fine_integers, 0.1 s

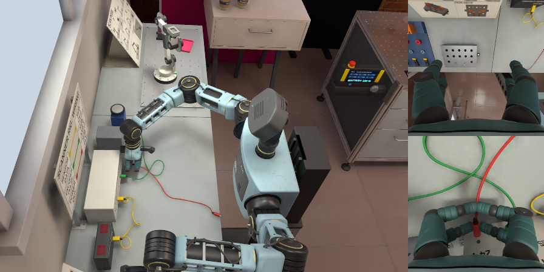R 519 -193 29, -3 13 -99, 10 99 12, 0, tips 19 -3 110, 19 6 109, -19 12 107, -19 -11 106. L 397 427 387, 0 0 -100, 0 -100 0, 112, tips 19 66 131, 19 -66 131, -19 -66 131, -19 66 131. Base. Camera 390 742 1358, -11 -64 -76, -99 6 9
51891,-19329,2949,-1464,-30969,-1949,0,1857,-348,10952,1857,630,10885,-1857,1162,10684,-1857,-1121,10646,39713,42702,38671,31406,13,-30,11170,1858,6608,13105,1857,-6611,13103,-1857,-6612,13102,-1857,6609,13103,0,0,0

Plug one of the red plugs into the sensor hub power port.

53013,-19254,2990,-1413,-30889,-1820,0,1857,1216,9312,1857,-1566,8583,-1857,-728,8822,-1857,671,8953,39740,42712,38657,31396,13,-33,11170,1858,6608,13105,1857,-6611,13103,-1857,-6612,13102,-1857,6609,13103,-1,2,0
